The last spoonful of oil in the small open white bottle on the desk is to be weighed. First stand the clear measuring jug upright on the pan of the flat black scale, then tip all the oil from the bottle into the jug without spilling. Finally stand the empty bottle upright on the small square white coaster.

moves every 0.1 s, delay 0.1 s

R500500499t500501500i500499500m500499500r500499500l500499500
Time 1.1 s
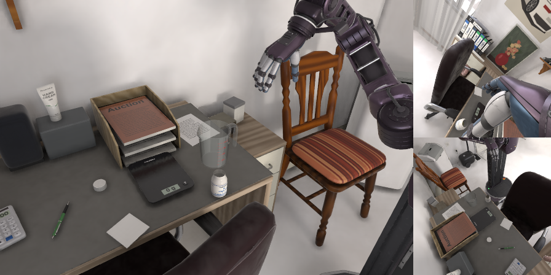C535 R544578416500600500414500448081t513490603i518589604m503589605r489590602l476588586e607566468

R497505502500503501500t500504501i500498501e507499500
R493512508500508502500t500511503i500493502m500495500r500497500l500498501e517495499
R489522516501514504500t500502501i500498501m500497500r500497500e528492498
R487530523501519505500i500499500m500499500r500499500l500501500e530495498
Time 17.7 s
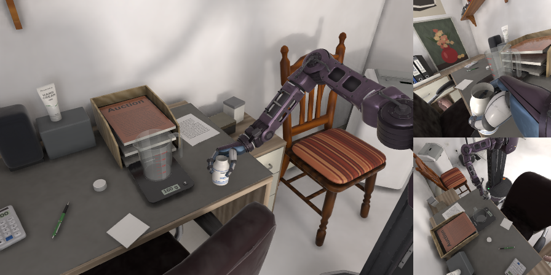C535 R511661430469552420407500536039t513514604i518562605m503568605r490569602l476562591e589590469

R487447512502505501500
R479454518503508501500
R474459523504511501500
R469464527506512501500e506511503
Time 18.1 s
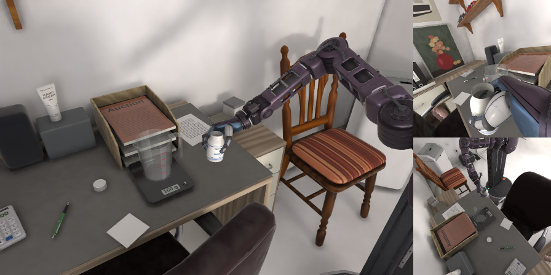C535 R505639437463555425410498543038t513514604i518562605m503567605r490569602l476562591e598582471

R465467530508513501500e502526504
R461472531511513501500e488522500
R458479531515514501500e477515496
R456487530520513501500e467510492
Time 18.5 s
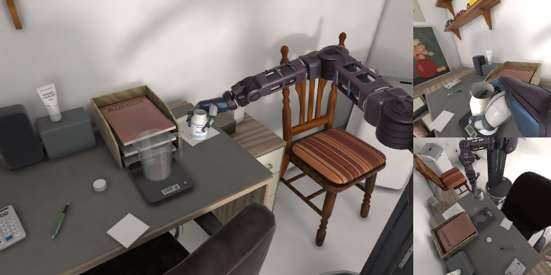C535 R491628449451562439418492557038t513514604i518562605m503567605r490569602l476562591e598588472

R456492530523511502500e465511490
R458498528524510501500
R460502525524509501500r500497499l501499500
R462505522524508501500
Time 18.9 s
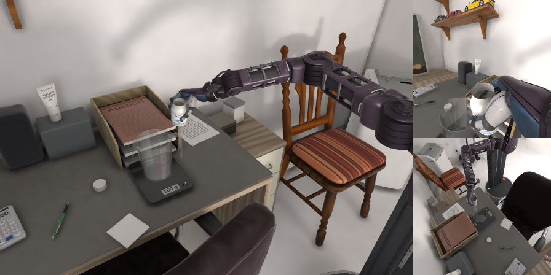C535 R475626462444576467427474563038t513514604i518562605m503567605r490569602l476562591e586591468

R466507518522506500500
R471507515520505500500
R477505511516504500500
R484503507512503500500
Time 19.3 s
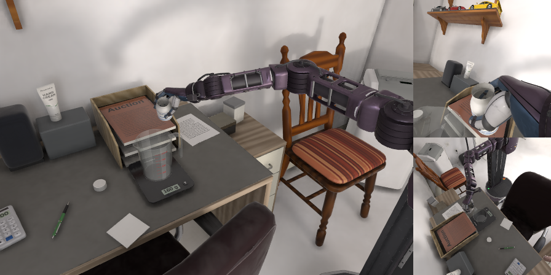C535 R462628471442581493432457559038t513514604i518562605m503567605r490569602l477562592e572595462

R492502502
hold
R501500499
hold
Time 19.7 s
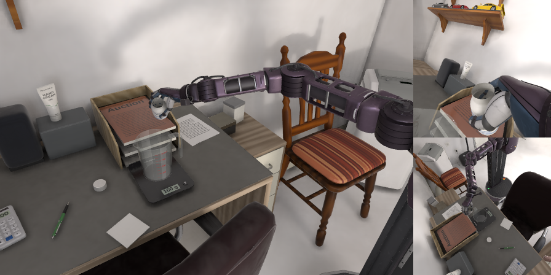C535 R459629473443582500433453557038t513514604i518562605m503567605r490569602l477562592e568596459

hold
hold
R500500496507499498500
R500501494513498495500
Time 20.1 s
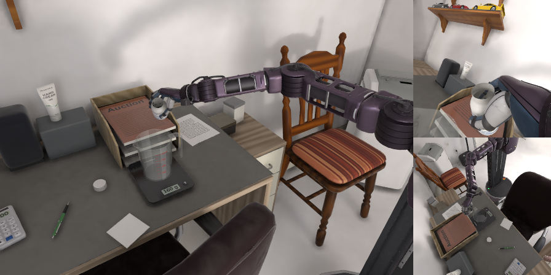C535 R459629473443582501433453557038t513514604i518562605m503567605r490569602l477562592e568596459

R499501491520497492500
R498502491523497490500
R498502490525497489500
R498503490526496489500
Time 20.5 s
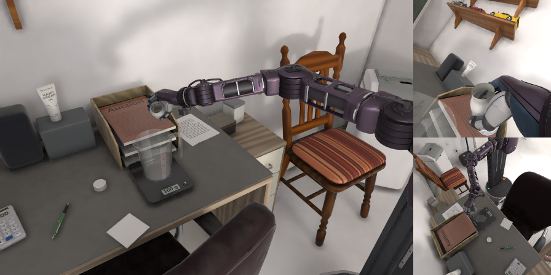C535 R459630471452585521425448541038t513514604i518562605m503567605r490569602l477562592e565597457

R498503490526496490500
R499503491526497491500
R500502491525498493500
R500502491525499495500t499517497m501495500
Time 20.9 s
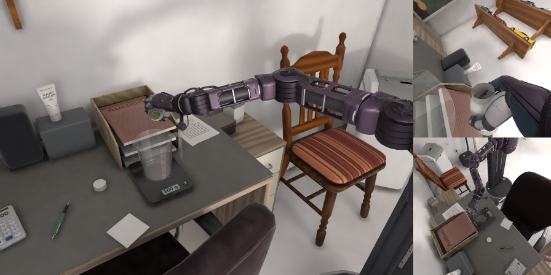C535 R458631468462579547417448520038t513514604i518562605m503567605r490568602l477562592e561598454

R500501493524499497500
R500500493523500498500
R501499494522500499500
R501500494522500499500t501519496i500490498m500494499r500498500l500499500
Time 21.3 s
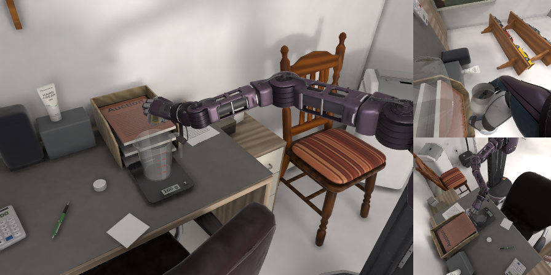C535 R458631466465562570414449503038t513513604i518562605m504567605r490568602l477562592e558600451

R501500494521500499500
R501499494521500499500e491503491
R500500493521500499500
R500499494522500500500
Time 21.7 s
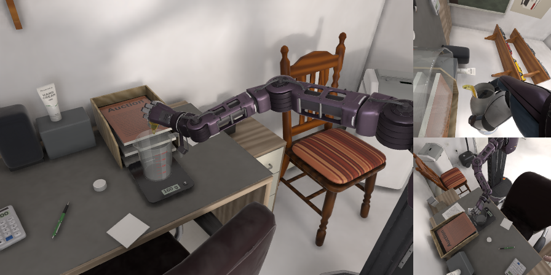C535 R458631465466541585413452488038t514514604i518561605m504567605r490569602l477561592e556602448

R500500493522500499500
R501499494521500499500
R501499493521500499500
R501499493521500500500
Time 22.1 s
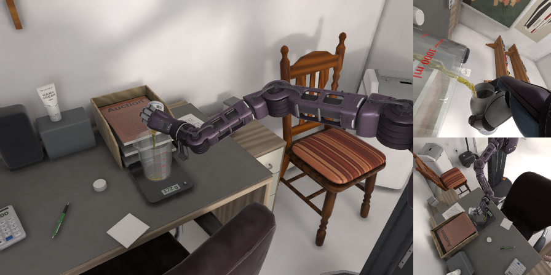C535 R457630463466516593413458475038t514514604i518561605m504567605r490569602l477561592e553604445

R501500492522500499500
R501500493521500499500
R501499494519500499500
R501499496515500500500
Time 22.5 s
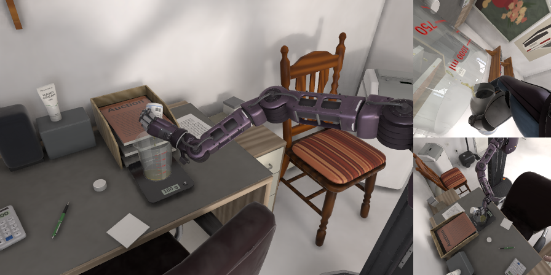C535 R457629460466490593412468464038t514514604i518561605m504567605r490569602l477561592e551607441

R501498497509500500500
hold
hold
hold
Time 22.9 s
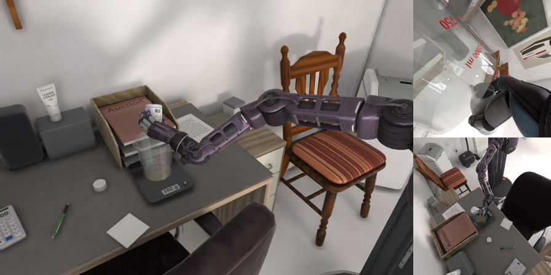C535 R457629459466480592412473461038t514514604i518561605m504567605r490569602l477561592e550609440

hold
hold
hold
hold
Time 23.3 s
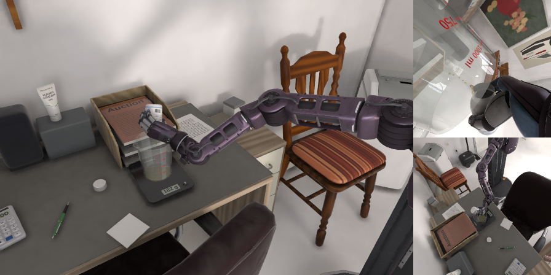C535 R457629459466480592412473461038t514514604i518561605m504567605r490569602l477561592e550609440

hold
hold
hold
hold
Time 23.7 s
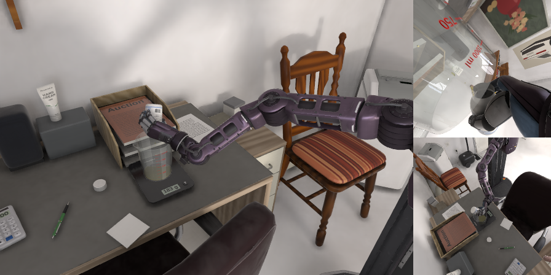C535 R457629459466480592412473461038t514514604i518561605m504567605r490569602l477561592e550609440

hold
hold
hold
hold
